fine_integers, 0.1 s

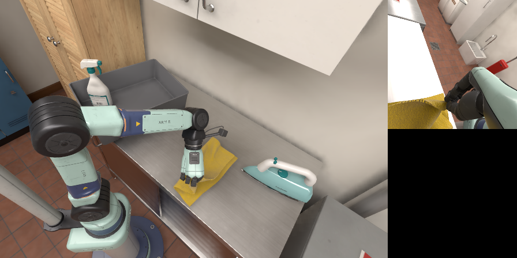R 383 43 108, -1 -3 -100, -4 -100 3, 0, tips 11 39 124, 21 49 125, 5 53 127, -13 47 122, -28 49 109. Camera 290 -301 807, 12 64 -76, 99 -9 8
38283,4283,10773,31088,-611,-70,0,1113,3922,12405,2115,4936,12533,452,5291,12668,-1266,4734,12193,-2767,4898,10877

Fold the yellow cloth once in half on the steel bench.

38330,4589,11180,31090,-536,-75,0,1871,6844,11002,1959,3358,11789,491,4168,12083,-1266,4728,12193,-2765,4972,10919
